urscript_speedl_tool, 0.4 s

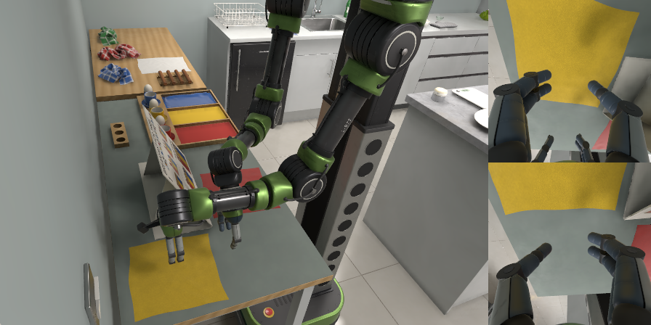R 19 789 696, 0 100 0, -36 0 93, 55, tips 0 -36 146, 12 35 147, -12 36 147. L -137 786 633, 0 100 0, -35 0 94, 55, tips 0 37 146, 12 -35 147, -12 -35 147. Base. Camera 1685, 5 60 80, 100 -8 0

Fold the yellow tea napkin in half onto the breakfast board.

speedl(in_tool([0.114, -0.023, 0.073, 0.00, -0.01, 0.15]), a=5) # right
rq_move(143) # right
set_thumb([0.000, 0.000, 0.000]) # right
set_index([0.000, 0.000, 0.000]) # right
set_middle([0.000, 0.000, 0.000]) # right
speedl(in_tool([0.118, 0.003, 0.075, 0.00, -0.01, 0.15]), a=5) # left
rq_move(143) # left
set_thumb([0.000, 0.000, 0.000]) # left
set_index([0.000, 0.000, 0.000]) # left
set_middle([0.000, 0.000, 0.000]) # left
set_base([0.000, 0.000, 0.000])
